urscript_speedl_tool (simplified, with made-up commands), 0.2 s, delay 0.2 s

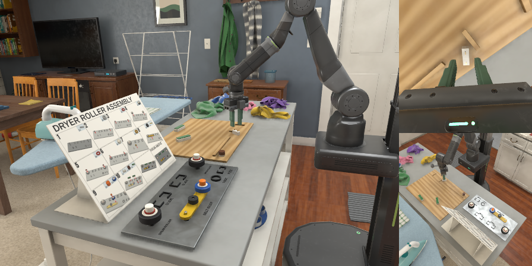R 154 418 1328, 0 100 0, 84 0 55, 33. Base. Camera 484, -1 33 94, 100 4 0

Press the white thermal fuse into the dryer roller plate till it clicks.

speedl(in_tool([0.001, 0.003, 0.078, -0.01, 0.00, 0.09]), a=5)
rq_move(179)
set_base([0.000, 0.000, 0.00])
